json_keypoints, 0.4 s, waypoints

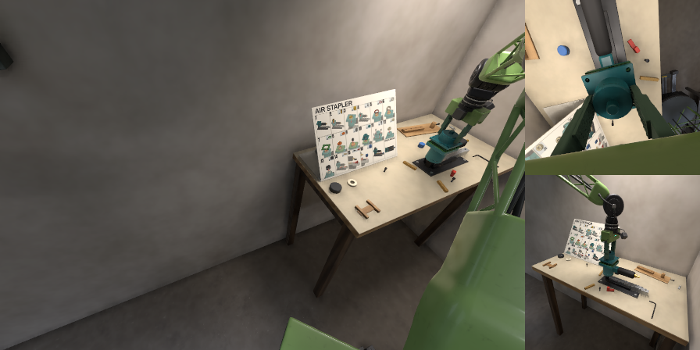R 992 -156 163, 0 0 -100, -69 -73 0, 58. Base. Head 23 45. Camera 15 227 692, 65 28 -71, 40 -92 0
{"arm": {"points": [991.2, -155.9, 282.8, 1018.3, -127.5, 162.9, 965.0, -183.9, 162.6]}, "base": [0.0, 0.0, 0.000], "head": [0.407, 0.784]}

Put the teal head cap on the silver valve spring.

{"arm": {"points": [991.3, -155.9, 279.8, 1013.7, -132.6, 159.9, 969.8, -178.9, 159.7]}, "base": [-0.1, 0.1, 0.000]}
